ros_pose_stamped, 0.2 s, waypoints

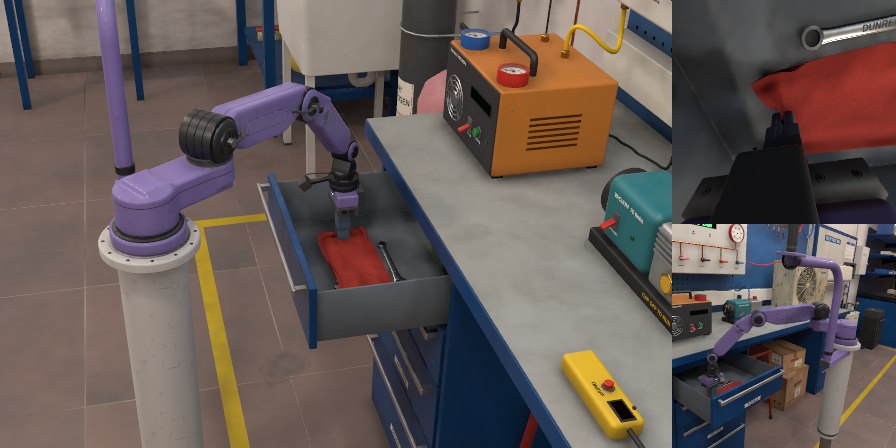R 438 429 24, 0 0 -100, 0 -100 0, 3. Camera 0 -1280 1136, 20 83 -53, 97 -23 1
pose: {position: {x: 0.4381, y: 0.4290, z: 0.0235}, orientation: {x: 1.000, y: -0.001, z: 0.000, w: 0.001}}
gripper: {position: 0.0032}

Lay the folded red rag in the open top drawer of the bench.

pose: {position: {x: 0.4380, y: 0.4292, z: 0.0236}, orientation: {x: 1.000, y: -0.002, z: 0.000, w: 0.000}}
gripper: {position: 0.0262}
